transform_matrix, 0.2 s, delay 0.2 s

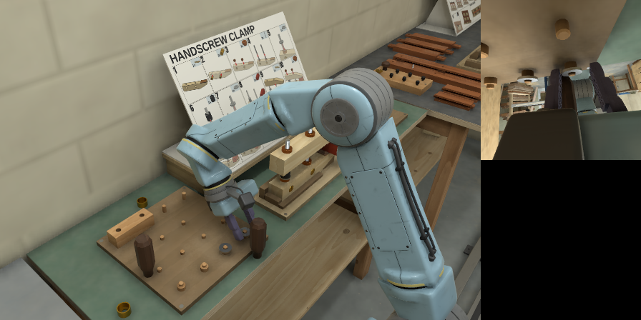R 439 38 31, -51 0 -86, -1 -100 0, 37. Base. Camera 16 533 665, 53 -63 -57, -76 -65 0
matrix: 0.863 -0.006 -0.506 0.439 -0.007 -1.000 -0.001 0.038 -0.506 0.004 -0.863 0.031; gripper: 0.037
base: 0.000 0.000 0.000

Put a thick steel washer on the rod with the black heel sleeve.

matrix: 0.863 -0.006 -0.506 0.440 -0.007 -1.000 -0.001 0.037 -0.506 0.005 -0.863 0.031; gripper: 0.000
